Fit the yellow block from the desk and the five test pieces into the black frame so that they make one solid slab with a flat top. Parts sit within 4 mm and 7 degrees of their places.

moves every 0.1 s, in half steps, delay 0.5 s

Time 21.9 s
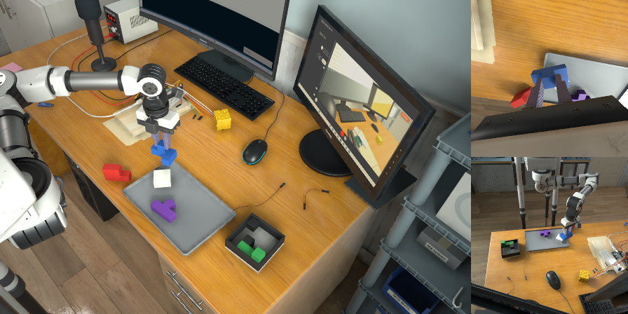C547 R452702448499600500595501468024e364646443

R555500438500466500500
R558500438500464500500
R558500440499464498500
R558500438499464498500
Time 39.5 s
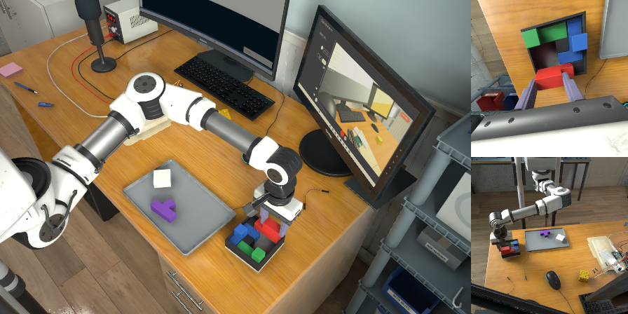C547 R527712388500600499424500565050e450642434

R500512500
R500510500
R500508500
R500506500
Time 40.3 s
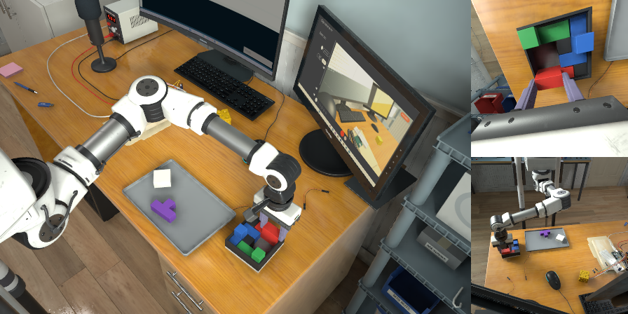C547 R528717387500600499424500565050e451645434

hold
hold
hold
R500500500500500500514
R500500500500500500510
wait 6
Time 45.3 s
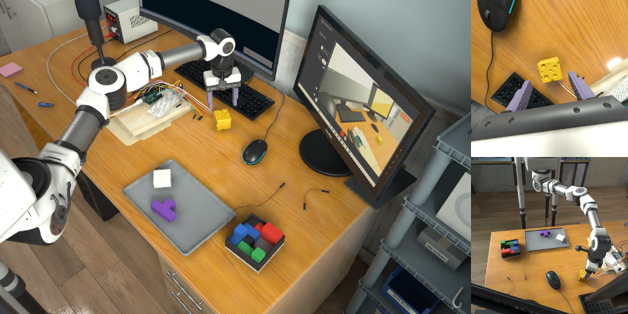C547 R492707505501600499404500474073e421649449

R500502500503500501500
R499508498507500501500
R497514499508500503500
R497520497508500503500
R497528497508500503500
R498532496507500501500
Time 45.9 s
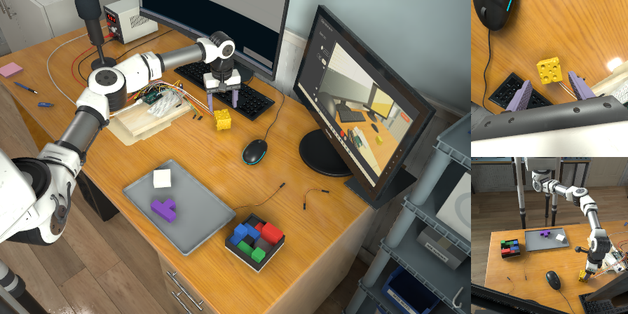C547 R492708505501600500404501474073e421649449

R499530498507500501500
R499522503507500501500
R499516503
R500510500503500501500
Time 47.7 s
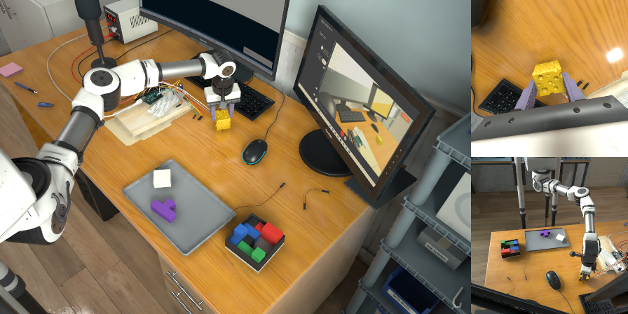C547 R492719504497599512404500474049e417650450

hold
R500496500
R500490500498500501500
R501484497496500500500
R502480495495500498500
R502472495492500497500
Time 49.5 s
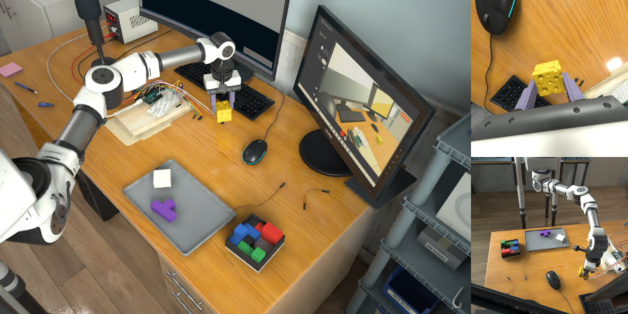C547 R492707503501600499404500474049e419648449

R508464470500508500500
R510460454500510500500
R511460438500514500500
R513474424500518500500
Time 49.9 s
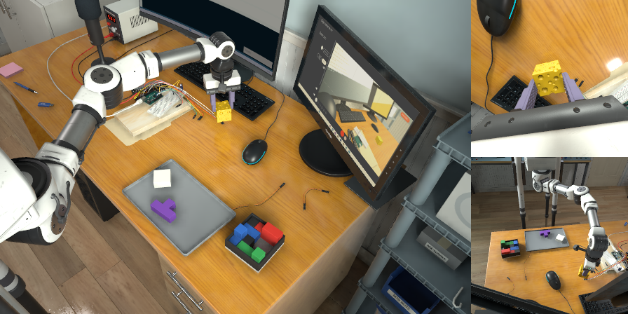C547 R493706501501600499403501474049e418647449

R520488414498520501500
R521498411498520501500
R521500411500520500500
R521500411500520500500
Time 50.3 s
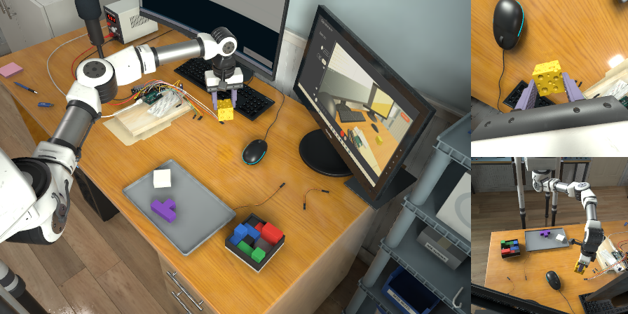C547 R495698492501600500402501482049e415641449

R524500412498520501500e508498498
R526500411498520501500
R524500412500520500500
R523500410500522500500
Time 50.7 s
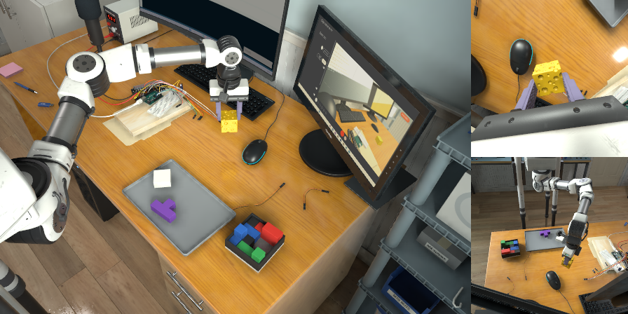C547 R499696472500600500400500498049e412637448

R523500410500520500500
R523500410500520500500
R522500413498520501500
R520502414498520501500
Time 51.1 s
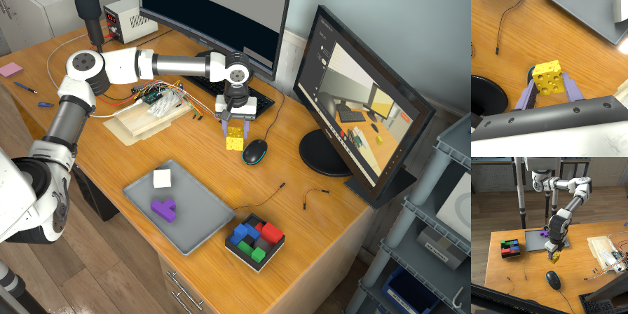C547 R504696455500600500401500511049e413636447

R520504414500520500500
R521500411500522500500
R521498411500520500500
R521498411500520500500
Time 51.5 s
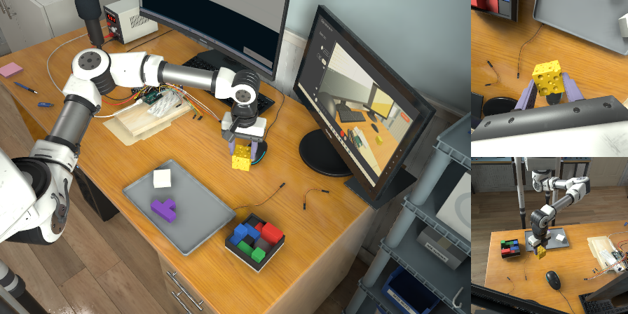C547 R509696433500600500404500528049e420634445

R521500411500520500500e550522488
R522498413498520501500e552534489
R520500414498520501500e553522482
R516500416500520500500
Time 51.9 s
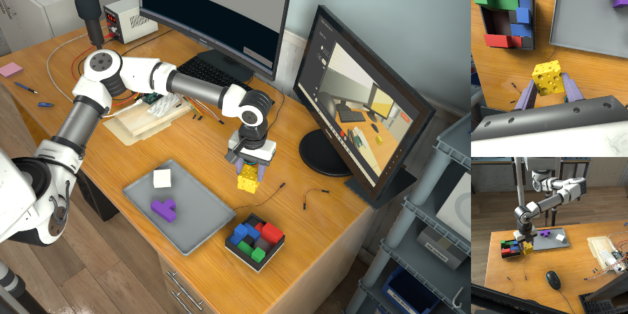C547 R514697414500600501410499543049e428633442

R514504421499518498500
R512514440499514498500
R509526461500508500500
R507528481500504500500
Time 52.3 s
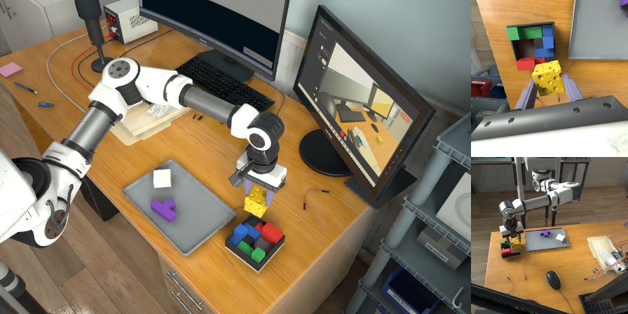C547 R518696395499600500417499556049e440637439

R503522497
R500512500
hold
R500500500
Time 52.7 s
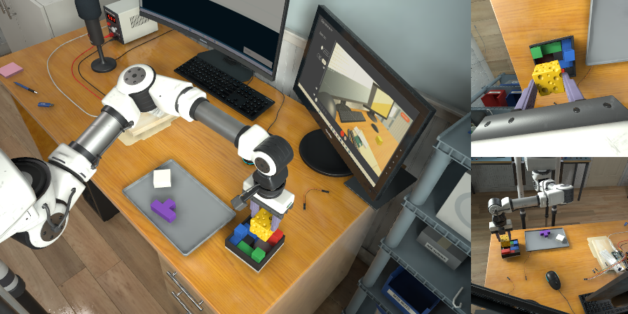C547 R521700381500600500424500565049e448638434

hold
hold
hold
R500502500
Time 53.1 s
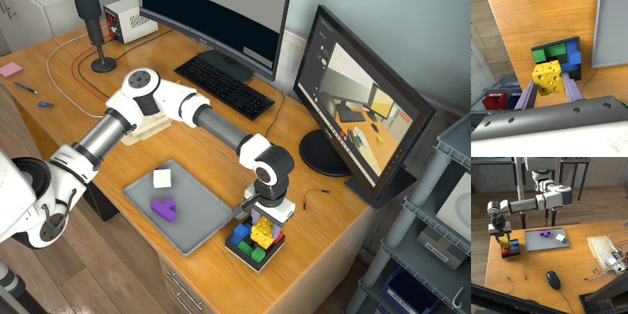C547 R521703381500600500424500565049e449639434

R500504500
R499506498
R501508497
R502510499
R501512502
R501510502
R501510502
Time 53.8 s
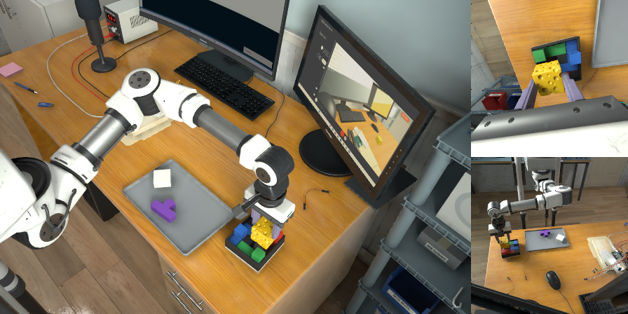C547 R521703381500600500424500565049e449640434

R501510502
R501512502
R500512500
R500512500
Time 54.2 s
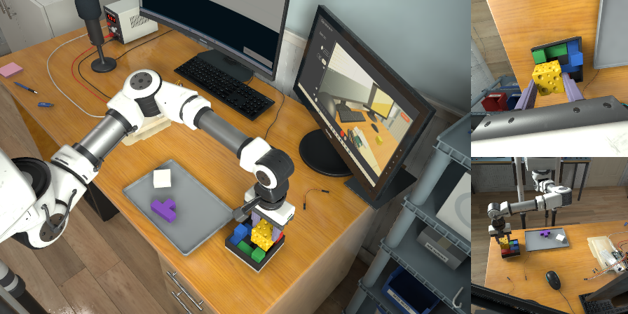C547 R521706381500600500424500565049e449641434

R500512500
R500512500
R500512500
R500512500
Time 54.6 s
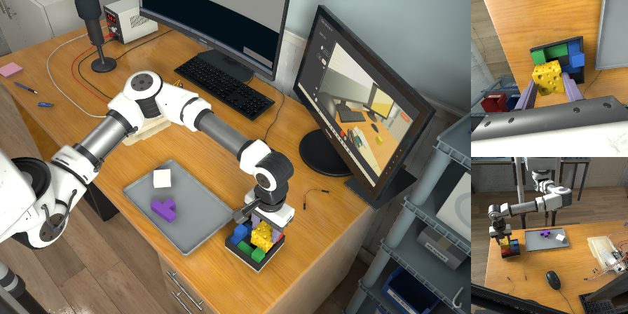C547 R522708381500600500424500565049e449642435

R500512500
R501512502
R499512503
R500512500
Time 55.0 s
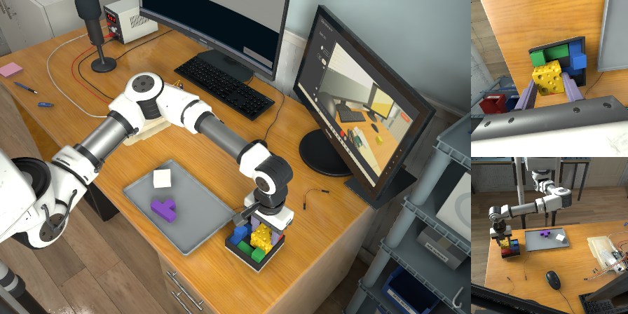C547 R521711381500600500424500565049e450643435

R500512500
R503510501
R503510501
R501510502
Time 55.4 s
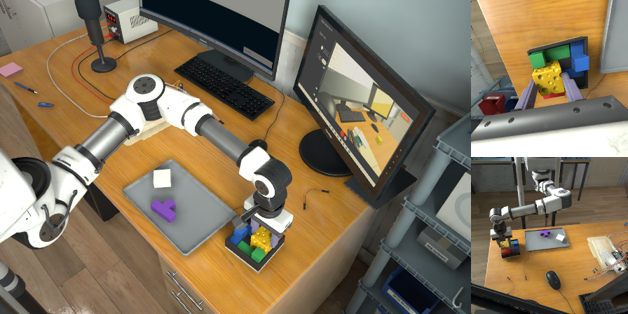C547 R521713381500600500424500565049e450644435

R501510502
R501506502
R503504501
R500500500
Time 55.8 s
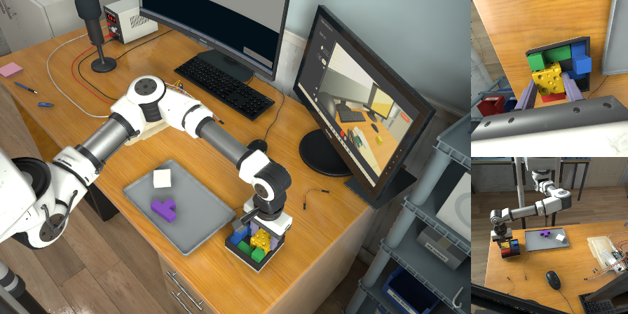C547 R521716380500600500424500565049e450645435

hold
hold
hold
hold
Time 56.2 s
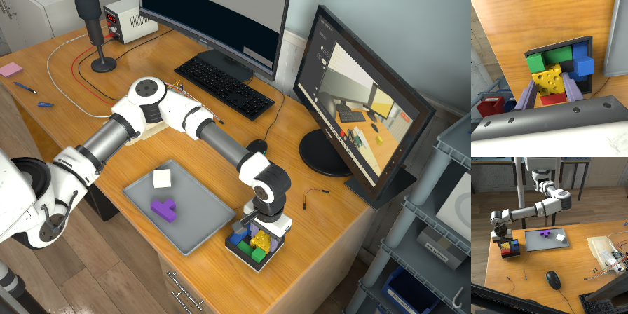C547 R521717380500600500424500565049e450646435

hold
R500500500500500500515
R500500500500500500509
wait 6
R500490500
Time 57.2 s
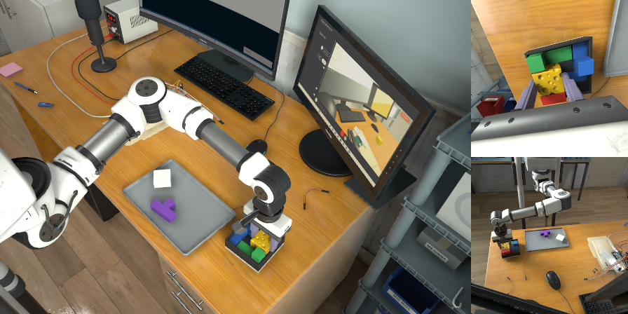C547 R521717380500600500424500565056e450646435

R501478502
R501464502
R495454504500504500508
R478458510500514500500
R460472518500526500500
R449486523500532500500
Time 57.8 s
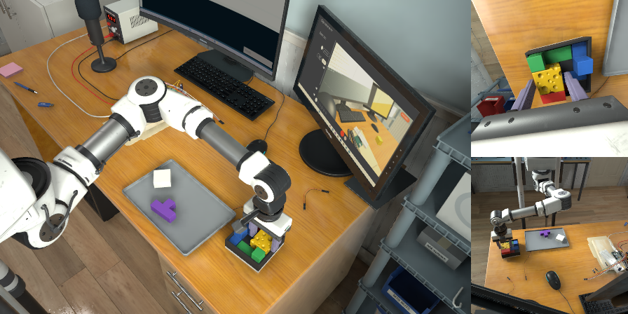C547 R521715381500600500424500565058e450645435

R445496523500536500500
R444500526499536503500
R444500528499536503500
R444502528500536500500
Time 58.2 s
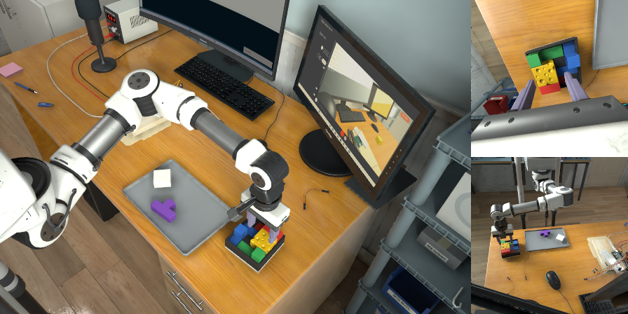C547 R517707383500600500432500573062e445641437

R445504525500536500500
R445502523500536500500
R445502525501536502500
R444500526501536502500
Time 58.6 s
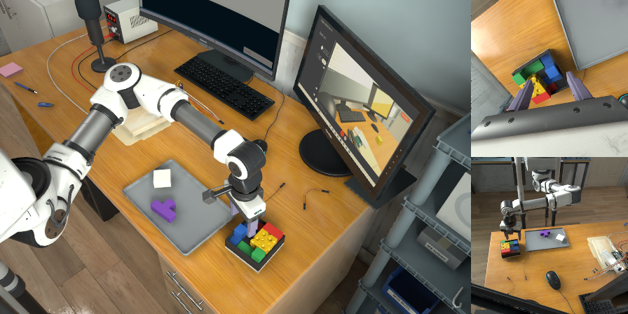C547 R505706388500600500454500589066e433641443

R444500526500536500500
R444500528500536500500e434522515
R444498528501536502500e435520512
R446498527501536502500
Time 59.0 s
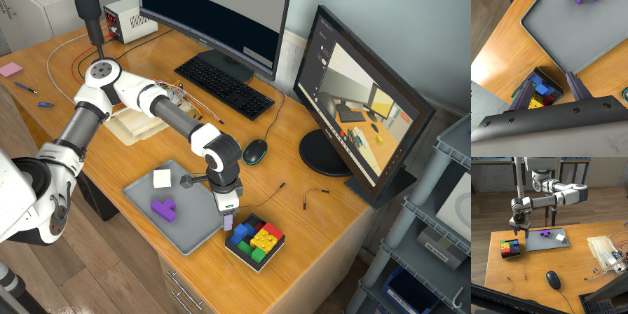C547 R492706394500600500480500598066e420643448

R446498527499536503500
R446500527498536501500
R446500527500536500500
R445500525500536500500
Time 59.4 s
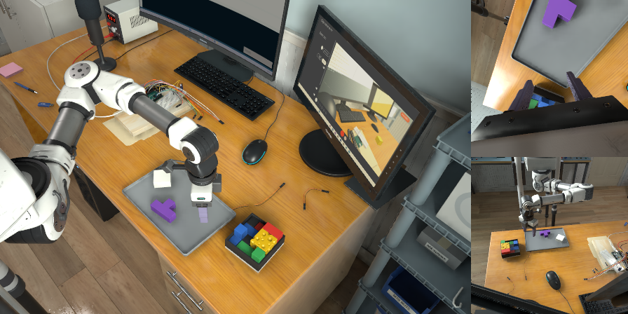C547 R480706400501600500508499600066e405646451

R445500525500536500500
R445506525501534502500
R451514522501532502500
R469530514500522500500
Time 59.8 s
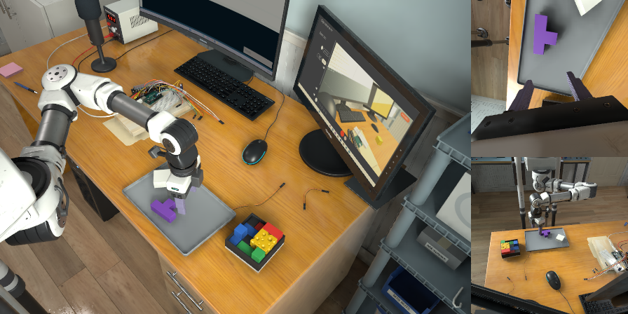C547 R468706406500600500535500594066e390650451

R486542504500510500500
R496538500
R500526500
R500512500
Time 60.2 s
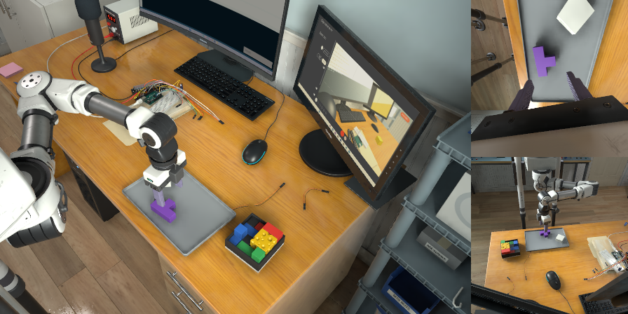C547 R456707411500600500558500581066e374654449

hold
R500500500
hold
hold
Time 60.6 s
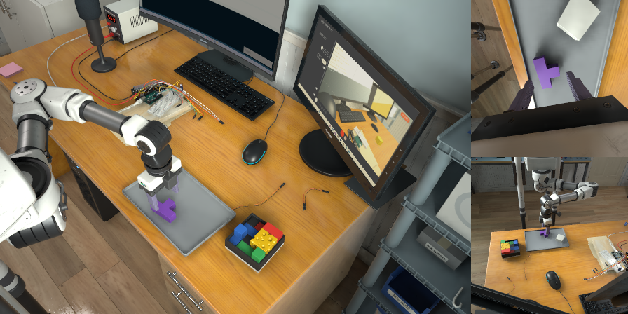C547 R455715411500600500562500579066e372658448

R500506500
R500512500
R500518500
R497524499
R497528499
R498526501500498500500
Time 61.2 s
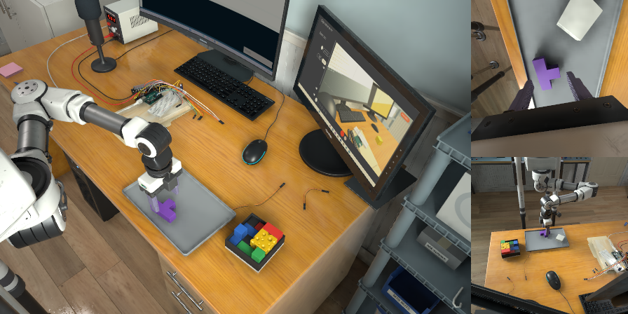C547 R455715411500600500562500579066e372658448

R500520500
R500514500
hold
hold
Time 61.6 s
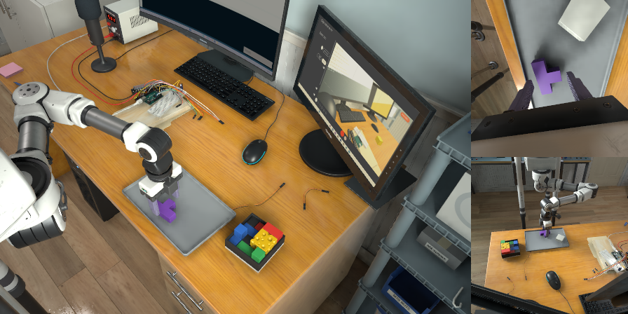C547 R454721411500600500562500579066e372661448

R500500500500500500471
hold
hold
hold
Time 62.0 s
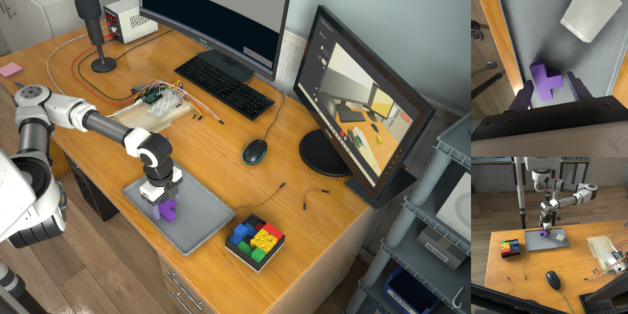C547 R454724411500600500561500579066e372662448

hold
hold
hold
hold
R500492500
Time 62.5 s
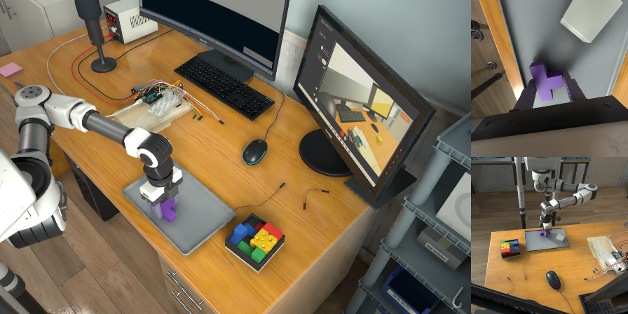C547 R454724411500600500561500579050e372662448

R498480501e499496498
R498468501e499490498
R500458500e504482498
R502442499
R507434497
R525438488
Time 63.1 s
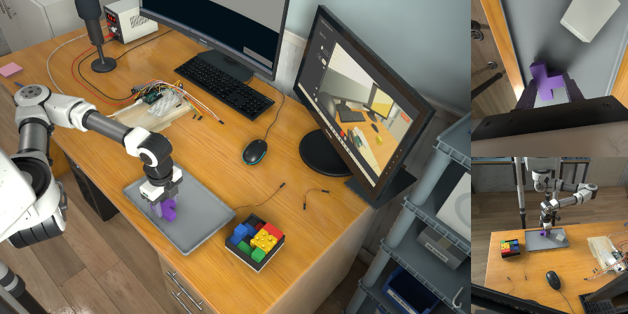C547 R454722411500600500561500579050e371662448

R546452477
R562472467500502500500
R568490462500504500500
R569500459
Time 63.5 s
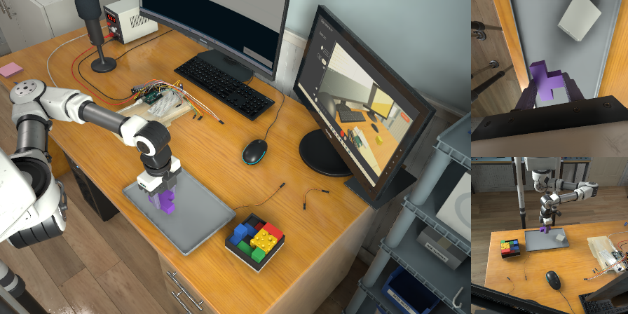C547 R454712411500600500561499579050e372658448

R570502461500502500500
R570502461
R570502461499502498500
R572500460
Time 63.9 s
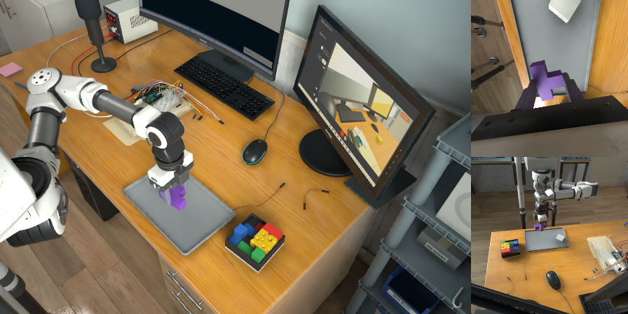C547 R467703405500600500562500578050e390650451

R573498462499502498500
R573496462500504500500
R571496463e581504476
R567500465
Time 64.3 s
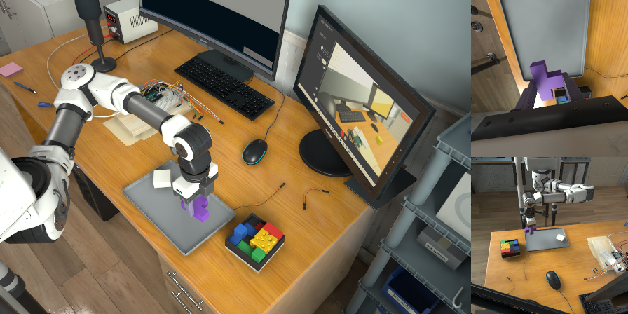C547 R482704396500600500563500578050e411647451

R562506467499502498500
R548514476
R532524483
R514526492
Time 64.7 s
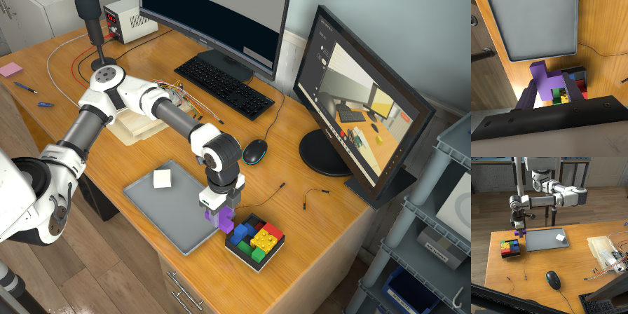C547 R497703389499600500565500576050e425646447

R504520498
R500510500
R500504500
hold
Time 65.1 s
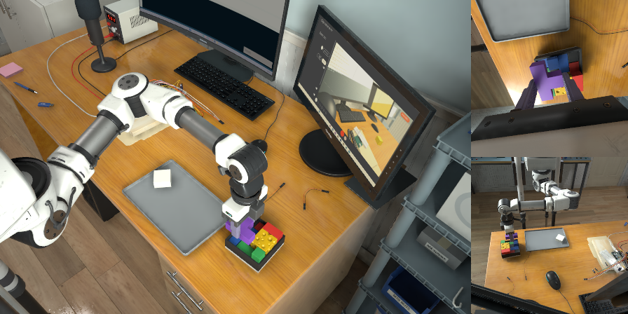C547 R509706382500600500565500576050e441649441

hold
hold
hold
R500502500
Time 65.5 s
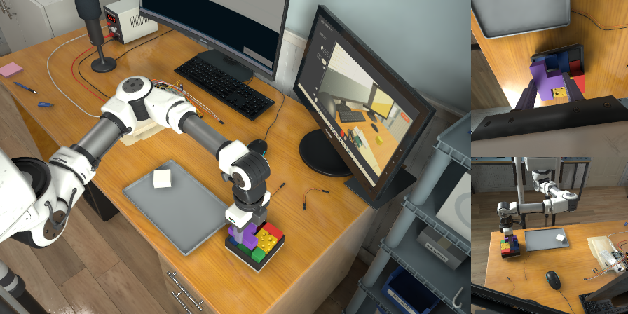C547 R510709382500600500565500576050e441650441

R499504498
R498504496
R498506496
R498508496
R499510498
R500512500
R500512500
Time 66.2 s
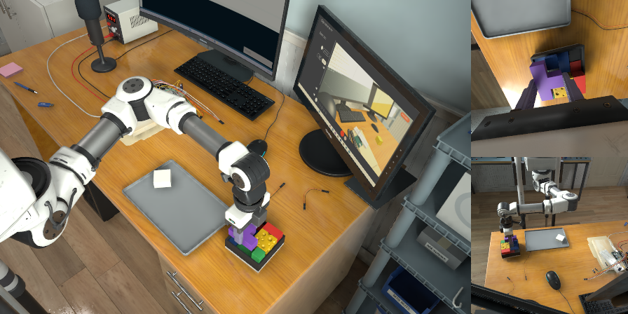C547 R510710382500600500565500576050e441650441

R500512500
R500512500
R500510500
R500510500
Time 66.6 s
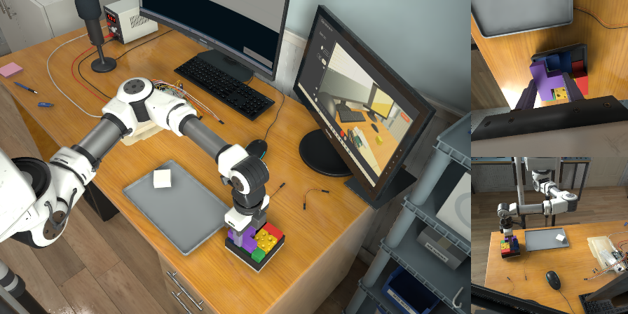C547 R509712381500600500565500576050e442651441

R500510500
R500510500
R500508500
R500508500
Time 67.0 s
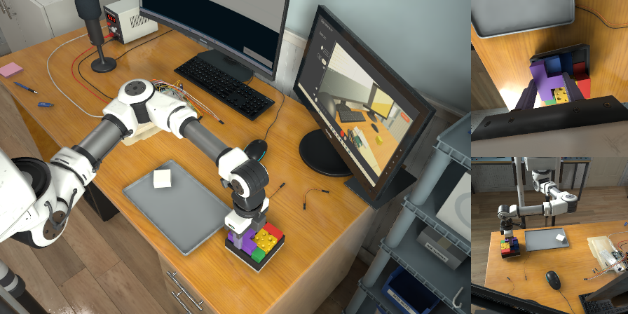C547 R509715381500600500565500576050e442652442

hold
R498502501
hold
hold
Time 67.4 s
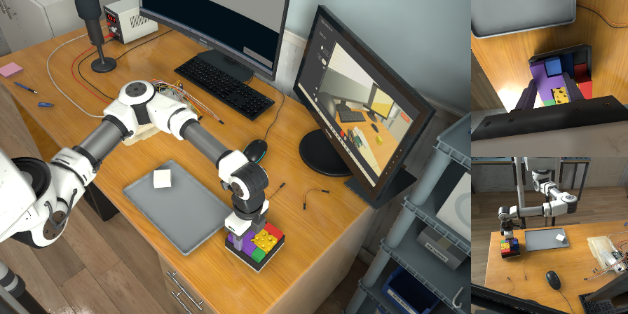C547 R509717381500600500565500576050e442653442

R499502498
hold
R500500500
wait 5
R500500500500500500514
R500500500500500500510
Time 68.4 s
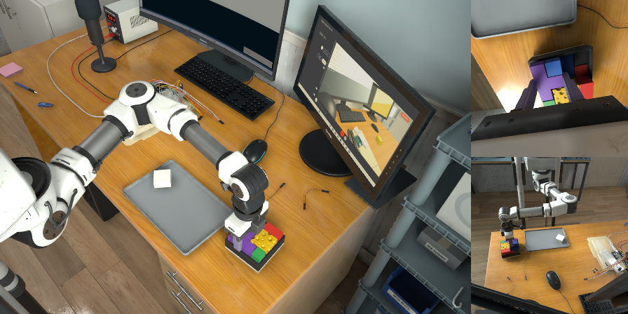C547 R509717381500600500565500576050e442654442

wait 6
R500492500
R499482498
R498466501
R494456505500502500507
R479458521500508500500
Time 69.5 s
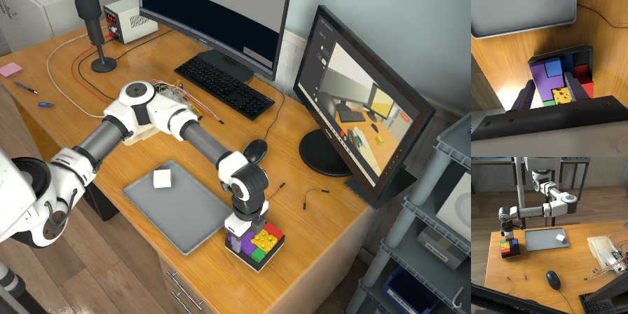C547 R509717381500600500565500576060e442654442

R459468536500514500500
R445482549500518500500
R440494556500522500500
R437500560500522500500
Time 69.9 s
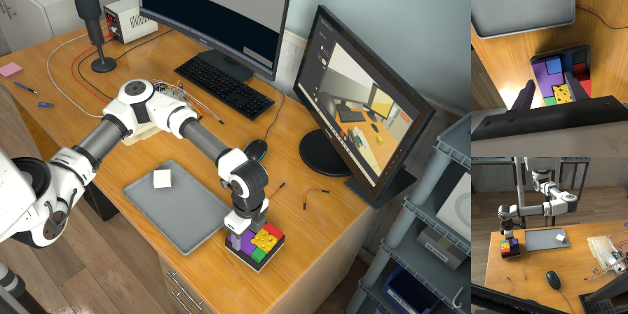C547 R509713381500600500565500576060e442652442

R437500560501522502500
R436500558501522502500
R436500558500522500500
R437500560500522500500e409518508
